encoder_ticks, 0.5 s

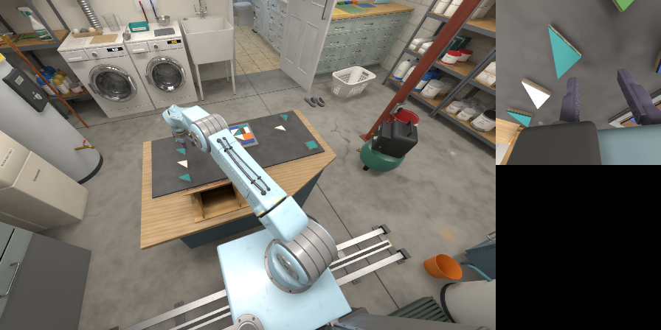R joints -20 72 4 45 -23 69 -44, 726 260 56, 5 4 -100, 74 -67 1, 45. Torso joints 595. Base. Camera 10 161 744, 57 -19 -80, -32 -95 0
1824,2870,2096,2564,1789,2838,1544,45,595,0,0,2048

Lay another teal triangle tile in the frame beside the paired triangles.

1781,2898,2070,2509,1812,2859,1689,45,595,0,0,2048
